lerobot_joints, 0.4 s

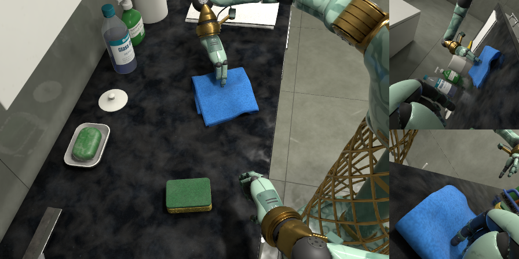R joints 139 106 43 75 -60 -92 -96, 262 -414 15, 3 8 -100, 33 94 9, 27, tips 13 12 105, 12 67 105, 5 37 62. L joints 81 19 100 65 -46 -57 -81, 440 -56 97, 11 -45 -88, 28 87 -41, 43, tips 13 -2 104, 13 -77 105, 6 -37 62. Torso joints 705. Camera 641 166 724, -26 -53 -81, -85 53 -7
{"right_j1.pos": 138.6, "right_j2.pos": 105.5, "right_j3.pos": 43.0, "right_j4.pos": 74.9, "right_j5.pos": -59.6, "right_j6.pos": -91.7, "right_j7.pos": -96.4, "right_grip.pos": 34, "right_thumb_x.pos": 12.7, "right_thumb_y.pos": 12.3, "right_thumb_z.pos": 104.5, "right_index_x.pos": 12.1, "right_index_y.pos": 67.0, "right_index_z.pos": 105.0, "right_middle_x.pos": 5.2, "right_middle_y.pos": 36.7, "right_middle_z.pos": 62.2, "left_j1.pos": 80.8, "left_j2.pos": 19.3, "left_j3.pos": 100.1, "left_j4.pos": 65.2, "left_j5.pos": -46.2, "left_j6.pos": -57.0, "left_j7.pos": -81.1, "left_grip.pos": 53, "left_thumb_x.pos": 12.7, "left_thumb_y.pos": -1.5, "left_thumb_z.pos": 104.1, "left_index_x.pos": 12.7, "left_index_y.pos": -77.0, "left_index_z.pos": 105.3, "left_middle_x.pos": 5.5, "left_middle_y.pos": -36.6, "left_middle_z.pos": 62.3, "t1.pos": 705.2}

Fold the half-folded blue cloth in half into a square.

{"right_j1.pos": 138.6, "right_j2.pos": 105.4, "right_j3.pos": 42.7, "right_j4.pos": 74.7, "right_j5.pos": -59.6, "right_j6.pos": -91.5, "right_j7.pos": -96.6, "right_grip.pos": 24, "right_thumb_x.pos": 12.7, "right_thumb_y.pos": 17.3, "right_thumb_z.pos": 104.5, "right_index_x.pos": 12.4, "right_index_y.pos": 62.1, "right_index_z.pos": 105.0, "right_middle_x.pos": 5.2, "right_middle_y.pos": 36.7, "right_middle_z.pos": 62.3, "left_j1.pos": 80.8, "left_j2.pos": 19.1, "left_j3.pos": 100.1, "left_j4.pos": 65.1, "left_j5.pos": -46.2, "left_j6.pos": -57.0, "left_j7.pos": -81.0, "left_grip.pos": 53, "left_thumb_x.pos": 12.7, "left_thumb_y.pos": -1.6, "left_thumb_z.pos": 104.1, "left_index_x.pos": 13.2, "left_index_y.pos": -77.5, "left_index_z.pos": 105.0, "left_middle_x.pos": 5.5, "left_middle_y.pos": -36.6, "left_middle_z.pos": 62.4, "t1.pos": 705.0}
